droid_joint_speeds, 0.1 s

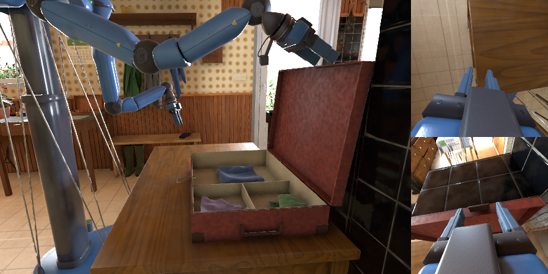R joints 16 56 59 16 -60 -17, 862 -388 438, 84 1 -54, 1 -100 0, 75. L joints 32 -4 115 19 -101 -41, 418 346 136, 30 -19 -93, -26 -96 11, 31. Torso joints 705. Base. Camera 506 -1019 388, 5 97 -24, 100 -6 -2

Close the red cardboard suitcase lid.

[0.00, -0.02, 0.03, 0.00, -0.01, 0.00, 0.63, 0.01, 0.00, 0.00, 0.00, 0.00, 0.00, 0.67, 0.000, 0.000, 0.000, 0.00]
